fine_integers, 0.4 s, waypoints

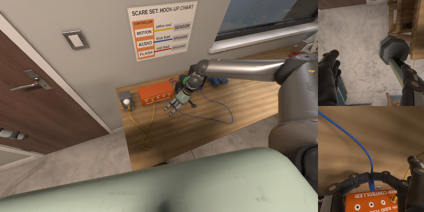R 504 -200 62, -3 30 -95, -48 83 28, 0, tips 0 -10 129, 23 81 144, 0 6 131, -23 86 141. L 307 468 337, 0 0 -100, 0 -100 0, 126, tips 0 76 145, 23 -74 147, 0 -74 147, -23 -74 147. Base. Head -10 55. Camera 125 -11 662, 56 -10 -82, -17 -99 0
50363,-19956,6177,-7632,29650,4670,0,0,-991,12887,2303,8146,14367,0,574,13125,-2303,8597,14143,30703,46848,33697,31411,-3,-48,12610,0,7573,14487,2303,-7409,14653,0,-7409,14653,-2303,-7409,14653,0,0,0,-1720,9611

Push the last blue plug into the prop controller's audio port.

53381,-11346,5177,-3668,30417,5599,0,0,902,11379,2303,7928,14477,0,-2415,10420,-2303,7828,14511,30649,46781,33733,31396,-6,-48,12610,0,7573,14487,2303,-7409,14653,0,-7409,14653,-2303,-7409,14653,10,3,1,-1714,9610
